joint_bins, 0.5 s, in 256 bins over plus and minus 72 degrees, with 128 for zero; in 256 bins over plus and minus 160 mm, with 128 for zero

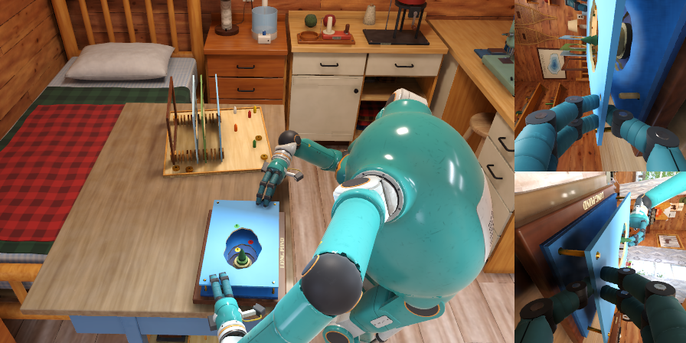R joints 45 16 -27 120 -110 68 145, 361 128 912, -5 95 -32, -8 31 95, 0, tips 0 -10 145, 12 7 145, -12 6 146. L joints 85 121 -127 107 37 69 25, 340 430 911, 65 -75 -16, -10 13 -99, 0, tips 0 9 145, 12 -8 146, -12 -7 145. Torso joints 415. Base. Camera -21 974 1765, 34 -71 -62, -90 -43 0

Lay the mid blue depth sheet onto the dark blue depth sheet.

126 128 127 127 128 127 125 0 128 128 128 128 128 128 128 128 128 127 125 126 127 130 130 124 0 128 128 128 128 128 128 128 128 128 128 128 128 128
